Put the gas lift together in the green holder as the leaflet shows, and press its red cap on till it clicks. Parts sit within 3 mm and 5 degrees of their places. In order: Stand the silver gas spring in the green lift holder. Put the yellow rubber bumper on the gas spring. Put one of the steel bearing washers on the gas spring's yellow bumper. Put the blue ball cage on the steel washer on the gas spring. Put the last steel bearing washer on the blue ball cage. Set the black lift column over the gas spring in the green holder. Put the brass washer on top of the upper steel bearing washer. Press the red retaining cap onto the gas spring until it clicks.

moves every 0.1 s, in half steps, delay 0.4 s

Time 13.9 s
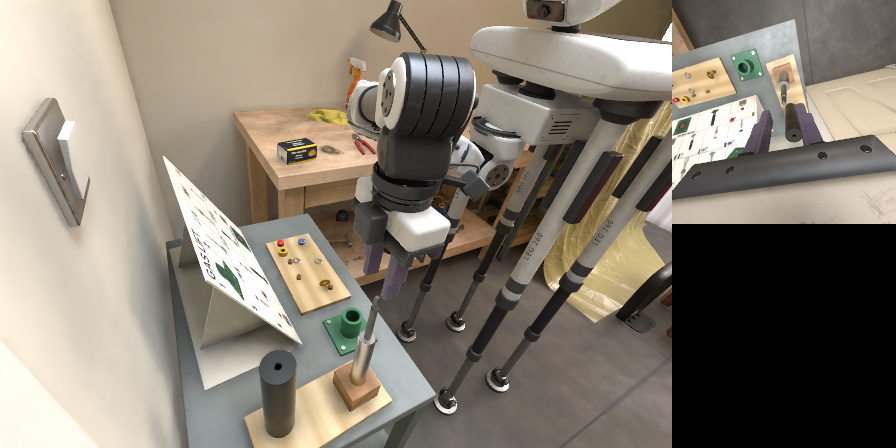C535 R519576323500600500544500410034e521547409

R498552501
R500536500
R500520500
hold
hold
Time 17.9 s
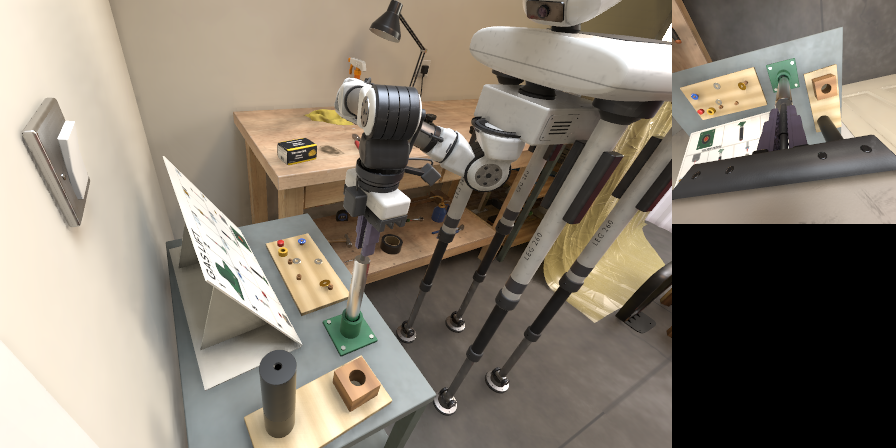C535 R518589355500600500545500411011e515551443

R500520500
R498544501
R498550501
R500542500500500500523
R502524499
hold
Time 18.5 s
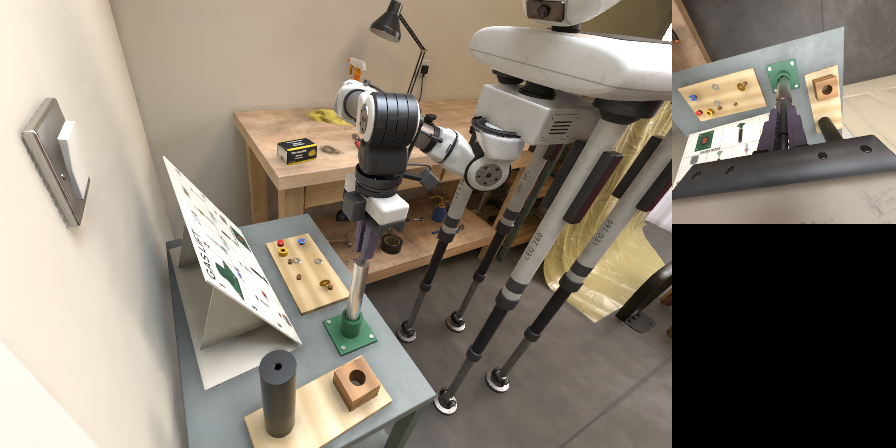C535 R518591355500600500545500411011e515552444

hold
R500500500
hold
hold
hold
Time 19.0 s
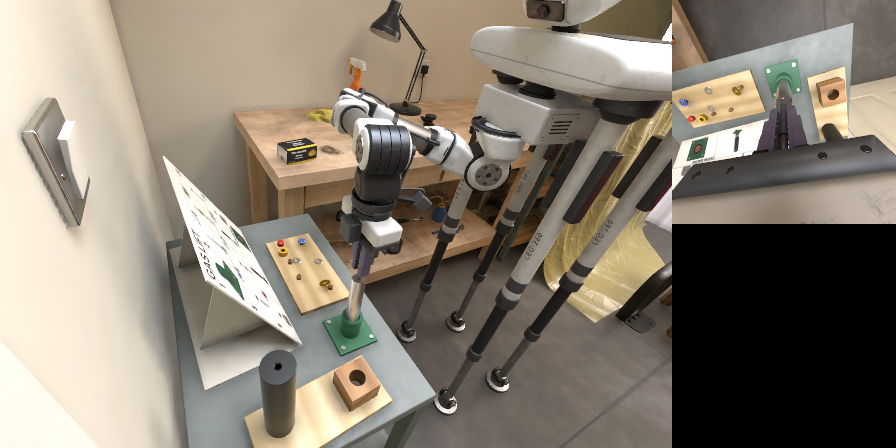C535 R518600355500600500545501411016e514556444

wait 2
R500498500
R500486500e501486502
R500470500e501470502
R500456500e501458502
R500450500e501454502
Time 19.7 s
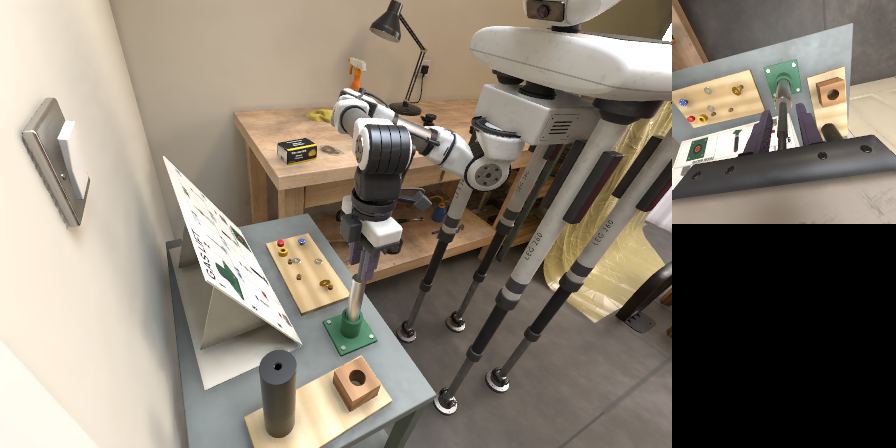C535 R518600355500600500545500411034e514556444

R500452500e501456502
R500458500e500460500
R500462500e500462500
R500464500e500462500
R500462500e501462502
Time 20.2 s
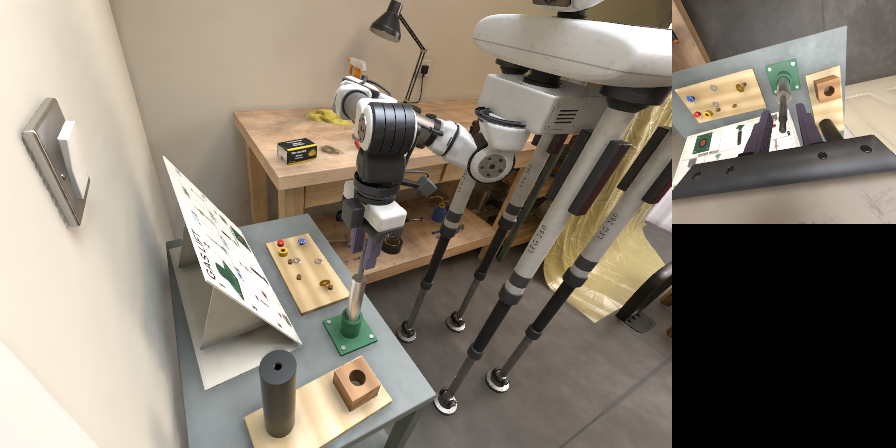C535 R518591355500600500545500411034e514546444

R500464500e501464502
R500468500e498468501
R500476500e496468502
R500488500
hold
